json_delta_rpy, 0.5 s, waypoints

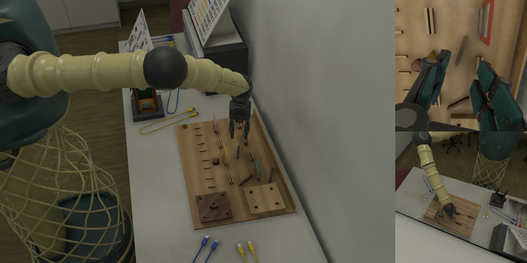R 804 -274 958, 0 0 -100, 92 -39 0, 40. Base. Camera 367 -1327 2068, 18 70 -70, 96 -29 -5

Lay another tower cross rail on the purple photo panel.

{"arm": {"position": {"x": 1.0, "y": -0.8, "z": -26.3}, "rotation": {"roll": 0.0, "pitch": 0.0, "yaw": -0.5}}, "base": {"forward": 0.1, "left": 0.0, "turn_left": 0.0}}
